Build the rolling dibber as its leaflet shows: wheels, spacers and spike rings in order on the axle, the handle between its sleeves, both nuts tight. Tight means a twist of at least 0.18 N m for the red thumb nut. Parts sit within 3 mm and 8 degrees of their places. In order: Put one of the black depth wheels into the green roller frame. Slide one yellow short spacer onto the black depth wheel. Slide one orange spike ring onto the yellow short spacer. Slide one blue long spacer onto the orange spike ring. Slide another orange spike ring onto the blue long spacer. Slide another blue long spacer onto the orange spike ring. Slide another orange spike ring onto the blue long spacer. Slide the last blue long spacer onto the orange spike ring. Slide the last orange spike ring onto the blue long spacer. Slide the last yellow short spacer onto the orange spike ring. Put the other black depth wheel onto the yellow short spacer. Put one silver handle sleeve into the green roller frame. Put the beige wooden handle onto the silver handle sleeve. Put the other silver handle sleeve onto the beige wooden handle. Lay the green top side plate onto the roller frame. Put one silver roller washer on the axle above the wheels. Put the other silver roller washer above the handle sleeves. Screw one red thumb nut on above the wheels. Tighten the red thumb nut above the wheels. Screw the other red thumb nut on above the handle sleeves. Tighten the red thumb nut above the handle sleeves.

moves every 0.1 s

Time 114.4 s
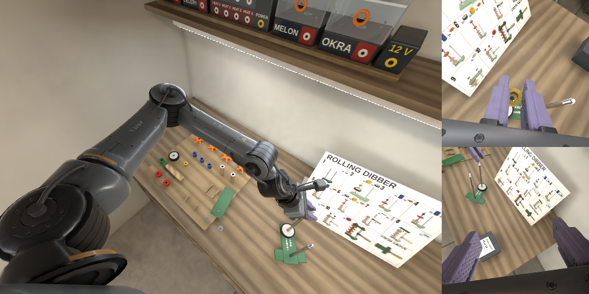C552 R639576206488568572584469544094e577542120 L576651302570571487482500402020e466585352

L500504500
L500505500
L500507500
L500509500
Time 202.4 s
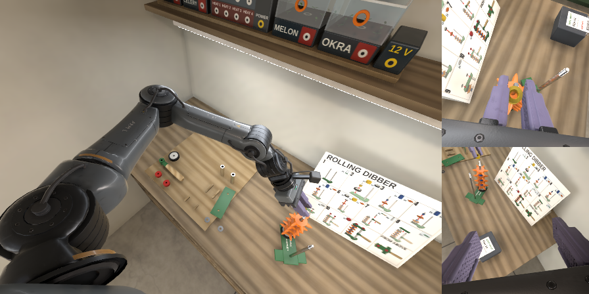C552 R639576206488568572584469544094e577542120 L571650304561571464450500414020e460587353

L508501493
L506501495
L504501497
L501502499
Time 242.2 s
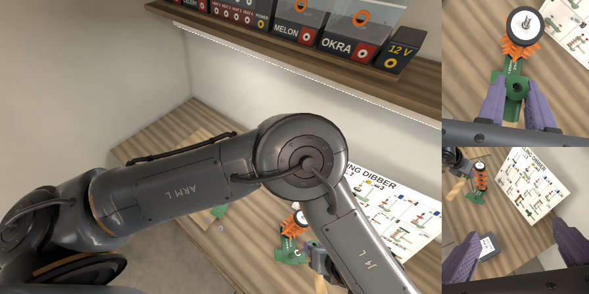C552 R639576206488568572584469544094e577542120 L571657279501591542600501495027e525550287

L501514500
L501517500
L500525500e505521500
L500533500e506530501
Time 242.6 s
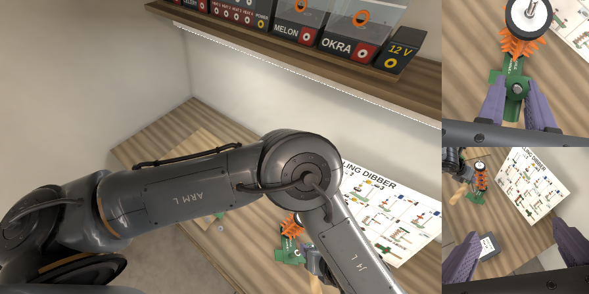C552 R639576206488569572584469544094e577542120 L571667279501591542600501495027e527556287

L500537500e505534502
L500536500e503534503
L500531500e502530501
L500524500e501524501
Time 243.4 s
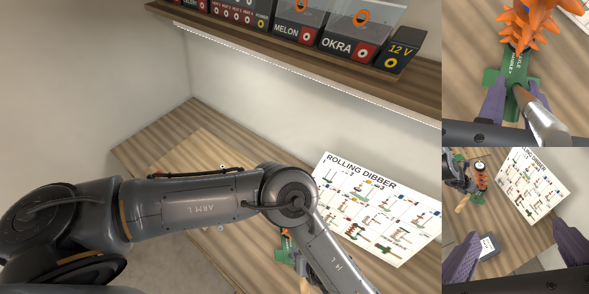C552 R639576206488568572584469544094e577542120 L571686279501591542600501495027e529578287

hold
hold
hold
hold
hold
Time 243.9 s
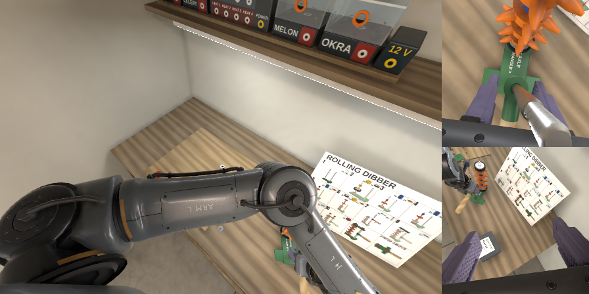C552 R639576206488568572584469544094e577542120 L571686279501591542600501495044e529578288

L500485499
L500470498
L500463498
L499463497
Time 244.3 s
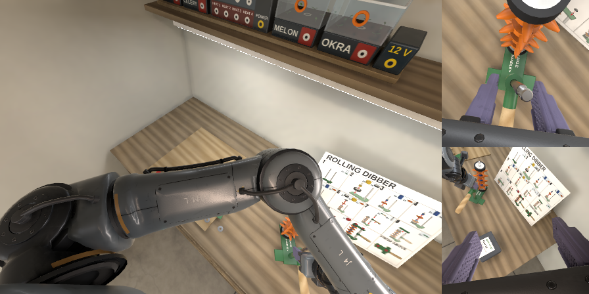C552 R639576206488568572584469544094e577542120 L571674278502591542600500495044e528571290

L500463497e497469501
L501462498e496464497
L500462496e495464494
L499463496e494464491
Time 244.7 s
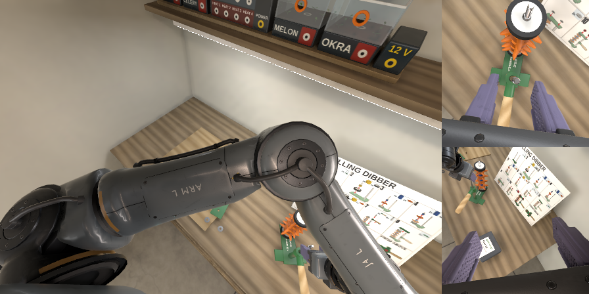C552 R639576206488568572584469544094e577542120 L571657277502591542600500495044e527556289

L497465499e492468497
L494468506500500500491e489469504
L485480520502501500500e488476514
L476495532504503500500e487485524
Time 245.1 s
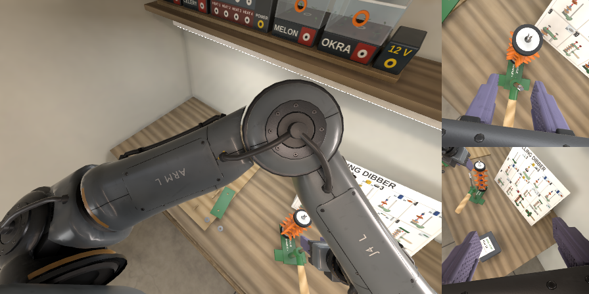C552 R639576206488568572584469544094e577542120 L566646282503590544600500494039e522543291

L471508539505504500500e488493529
L471515541505504500500e489498529
L472517542504504499500e489501528
L471517542504504499500e488501527
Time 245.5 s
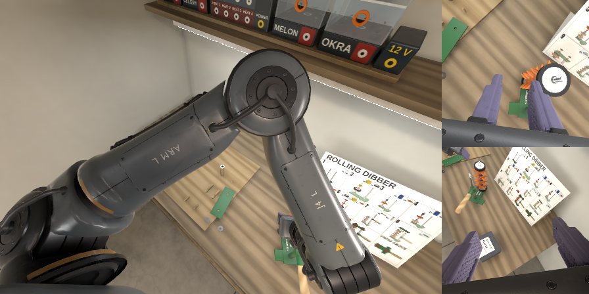C552 R639576206488568572584469544094e577542120 L553652300506586550599500487035e517541304

L472516541504504500500
L472516541504504500500
L472516540504504499500
L471517539505503499500e486511529
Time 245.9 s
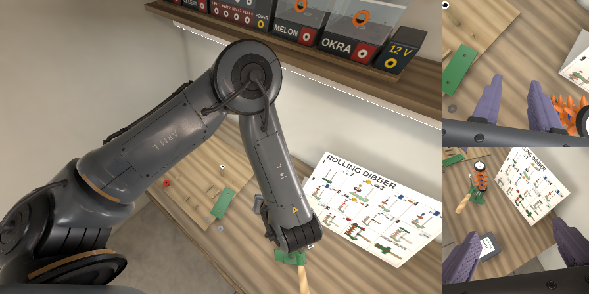C552 R639576206488568572584469544094e577542120 L540659318510583555598500481035e511543315

L472517539505503499500e483517533
L472517540504504499500e477521537
L472517540504504499500e472524539
L472516539504504499500e464527541
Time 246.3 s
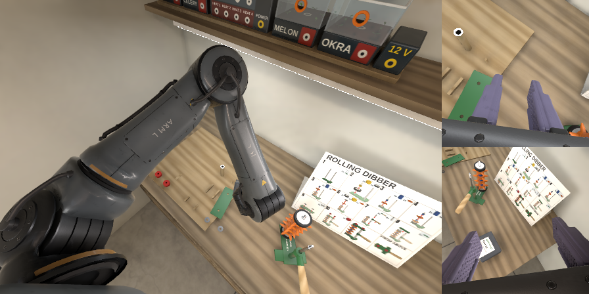C552 R639576206488568572584469544094e577542120 L527667335515579559597500476035e500552331

L472516539504504499500e454531543
L472516540504504499500e444532542
L474516540505504498500e435532537
L475517541505504498500e426531531
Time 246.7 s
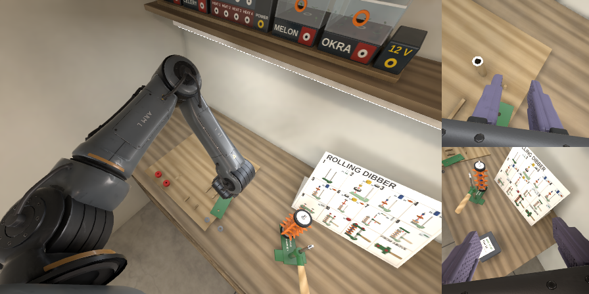C552 R639576206488568572584469544094e577542120 L515674353520575563595500470035e476565349

L475518541504504498500e420524523
L476517538504504498500e425516514
L481517530503503499500e442514506
L488514521502502499500e462510502
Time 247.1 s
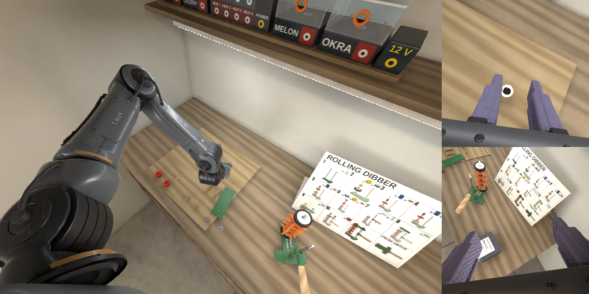C552 R639576206488568572584469544094e577542120 L505682368522571566594502467035e446575355

L496509510e481506501
L500503502e495501500
L503499499500501499500
L502499500
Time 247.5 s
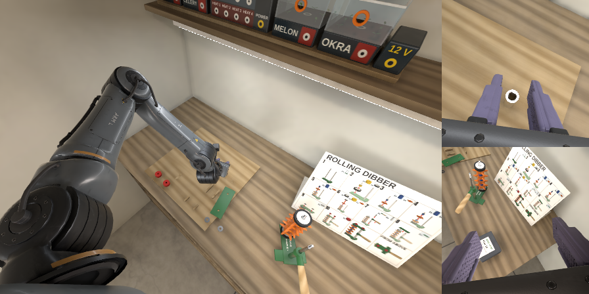C552 R639576206488568572584469544094e577542120 L504683370524571567594501465035e441576355

L501500500
L501502500
L501511499e503507501
L500520500e504514499
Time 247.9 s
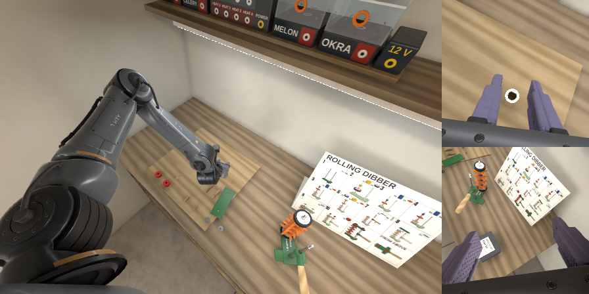C552 R639576206488568572584469544094e577542120 L504687370524571567594501465035e442577355

L500522500e503516499
L500519500e502514499
L500511500e500509499
Le500502500
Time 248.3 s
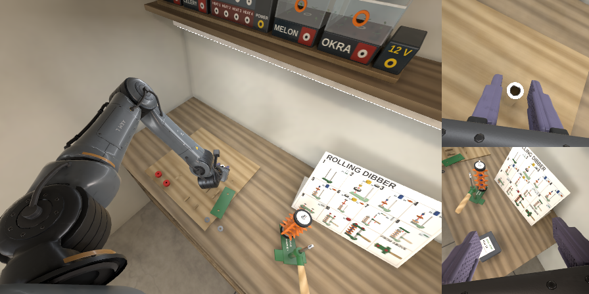C552 R639576206488569572584469544094e577542120 L504693370524571567594501465035e443583354

hold
L500500500500500500472
hold
hold
hold
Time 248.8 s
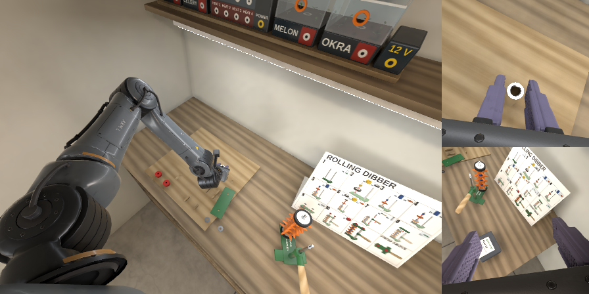C552 R639576206488568572584469544094e577542120 L504693370524571567594501465021e443583354

hold
hold
hold
hold
L500484500e481499499
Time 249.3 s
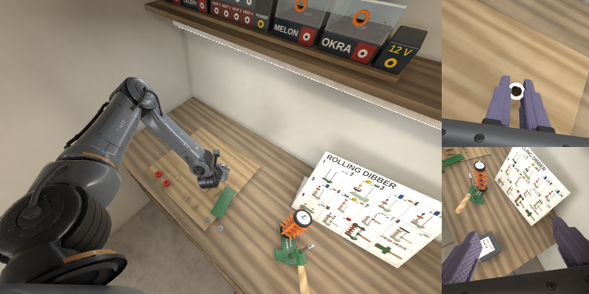C552 R639576206488568572584469544094e577542120 L504692370524571567594501465017e443583354

L501468501e465497499
L503462499e468497498
L507463494500501500500e480499497
L516464484500505500500e493498500
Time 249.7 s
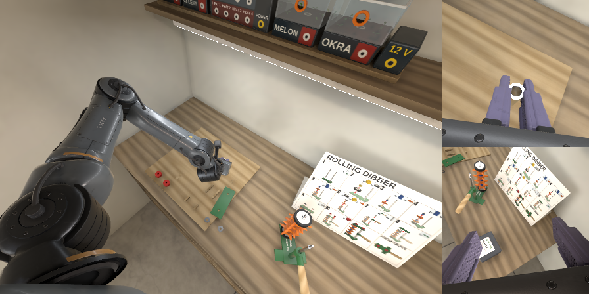C552 R639576206488568572584469544094e577542120 L506676368525571566593501463017e430582353

L525466474500509500500
L532470467500511500500
L535476464500512500500
L536480462500512500500
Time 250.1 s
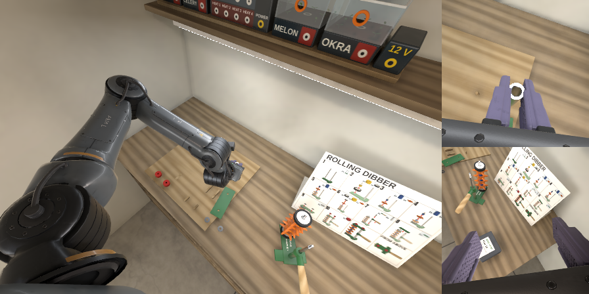C552 R639576206488568572584469544094e577542120 L521663353537571560585500448017e438581354

L536481460500512500500e547495501
L535481460500512500500e549490499
L534480460500512500500e548489495
L531479458500512500500e550481492
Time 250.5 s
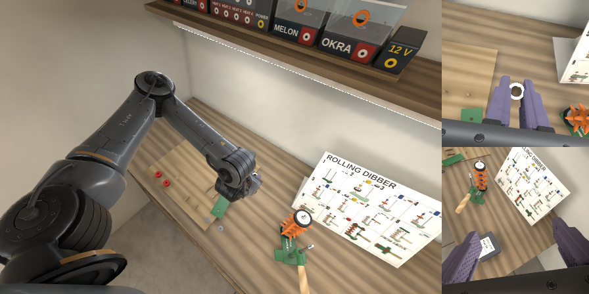C552 R639576206488569572584469544094e577542120 L534656338546571553575500434017e458578354

L528478456500513500500e553467488
L524479454500513500500e552460482
L520480453500512501500e550456475
L518481450500512500500e550453467
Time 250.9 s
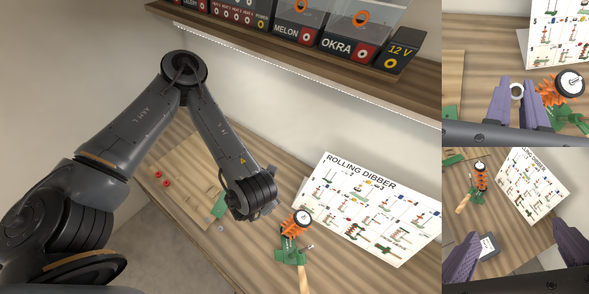C552 R639576206488569572584469544094e577542120 L547645315557571542560500420017e481561346

L515483447500512500500e547459461
L514483447500512501500e539463460
L515483448500512501500e531471463
L516484448500513500500e524483470
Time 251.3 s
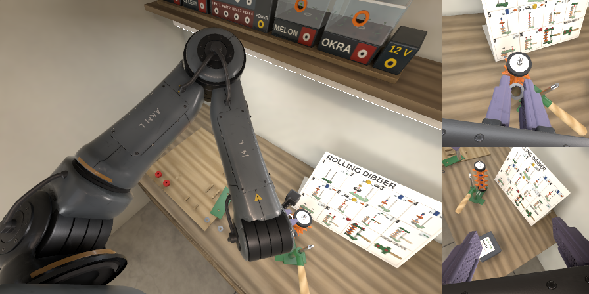C552 R639576206488569572584469544094e577542120 L554638292563571532544501410017e500545329

L518488450500513500500e520492475
L519495463499509500500e515499481
L518501478
L511502490
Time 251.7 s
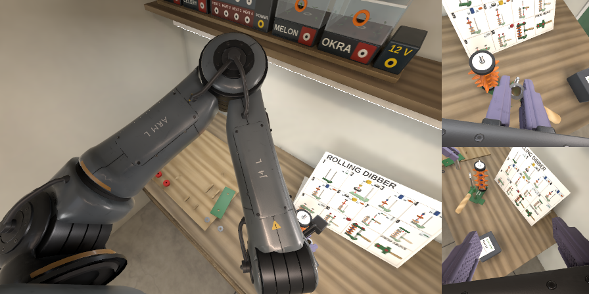C552 R639576206488569572584469544094e577542120 L561636279566571524534501406017e507544320

L505501496
hold
hold
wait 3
L499500501
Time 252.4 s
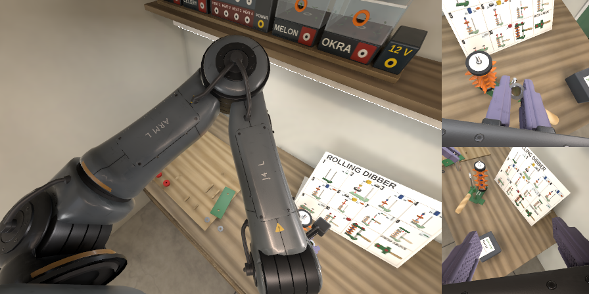C552 R639576206488568572584469544094e577542120 L562636278566571524534500406017e508544320

hold
hold
hold
L509501502
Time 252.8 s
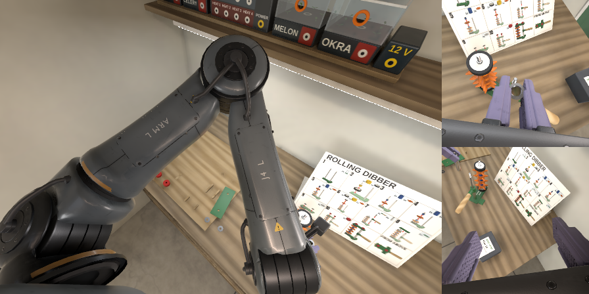C552 R639576206488568572584469544094e577542120 L563636278566571524534500406017e508544320

L518501505
L520501505
L517501504
L514500503
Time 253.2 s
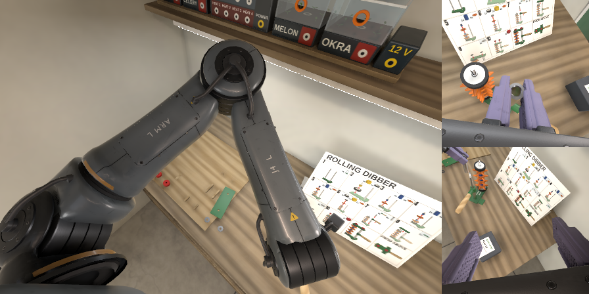C552 R639576206488568572584469544094e577542120 L571637280566571524534501406017e507547322

L510500502
L506500501
L503501500
L501502500
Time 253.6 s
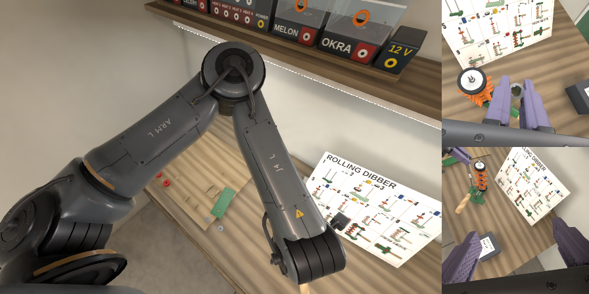C552 R639576206488568572584469544094e577542120 L573637281566571524534500406017e507547322

L500503500
L499505500
L499506500
L500507499
